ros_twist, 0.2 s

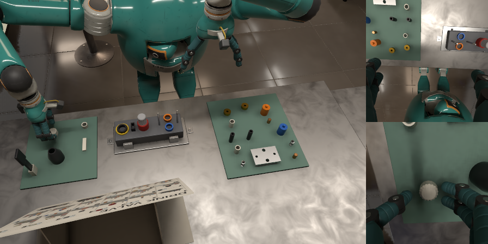R 402 -427 39, 0 0 -100, 100 1 0, 41, tips 0 -30 145, 12 29 146, -12 29 146. L 431 86 289, 0 0 -100, 0 -100 0, 126, tips 0 75 145, 12 -74 147, -12 -74 147. Base. Camera 979 -81 821, -56 9 -82, 16 99 1

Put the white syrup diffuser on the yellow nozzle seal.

right_twist: {linear: {x: 0.000, y: 0.000, z: -0.022}, angular: {x: -0.01, y: -0.02, z: -0.02}}
right_gripper: {position: 0.042}
right_thumb: {thumb_x: 0.000, thumb_y: 0.000, thumb_z: 0.000}
right_index: {index_x: 0.000, index_y: 0.000, index_z: 0.000}
right_middle: {middle_x: 0.000, middle_y: 0.000, middle_z: 0.000}
left_twist: {linear: {x: 0.000, y: 0.000, z: 0.000}, angular: {x: 0.00, y: 0.00, z: 0.00}}
left_gripper: {position: 0.126}
left_thumb: {thumb_x: 0.000, thumb_y: 0.000, thumb_z: 0.000}
left_index: {index_x: 0.000, index_y: 0.000, index_z: 0.000}
left_middle: {middle_x: 0.000, middle_y: 0.000, middle_z: 0.000}
cmd_vel: {linear: {x: 0.000, y: 0.000}, angular: {z: 0.00}}
